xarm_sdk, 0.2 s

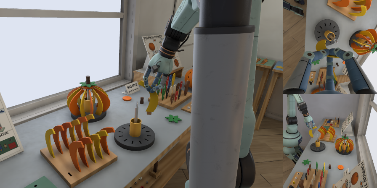R 318 -235 260, 28 7 -96, 93 -27 25, 1, tips 0 -9 145, 6 1 145, -10 5 147. Base. Camera -90 413 564, 53 -75 -40, -80 -60 8
arm.set_servo_cartesian([317.5, -234.5, 260.1, 165.5, -8.2, 76.0])
arm.set_gripper_position(8)
arm.move_thumb(0.0, -8.8, 144.9)
arm.move_index(6.2, 1.0, 144.7)
arm.move_middle(-9.6, 5.2, 146.9)
base.move(0.0, 0.0, 0.0)

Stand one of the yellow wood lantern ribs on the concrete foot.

arm.set_servo_cartesian([306.8, -232.8, 224.6, 160.0, -10.0, 63.9])
arm.set_gripper_position(0)
arm.move_thumb(0.0, 1.4, 138.9)
arm.move_index(-9.1, -5.1, 134.8)
arm.move_middle(9.9, -6.0, 133.9)
base.move(0.0, -0.1, 0.0)
